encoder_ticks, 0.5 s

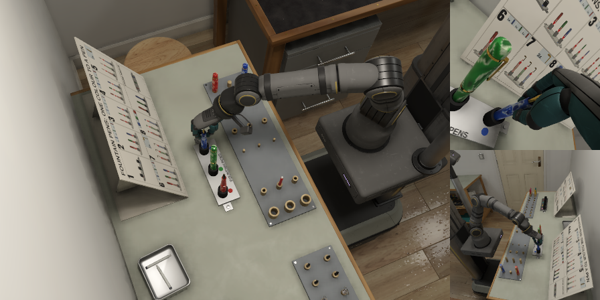R joints -30 19 -50 93 23 38 -13, 559 -95 955, 0 0 -100, 97 -26 0, 3, tips 11 31 104, 14 53 106, 4 40 102. Torso joints 435. Base. Camera 776 476 2148, -19 -39 -90, -92 38 3
1711,2270,1480,3110,2313,2480,1904,3,11,31,104,14,53,106,4,40,102,435,0,0,2048

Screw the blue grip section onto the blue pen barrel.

1711,2270,1481,3110,2314,2481,1904,23,12,22,104,15,58,105,3,59,105,435,0,0,2048
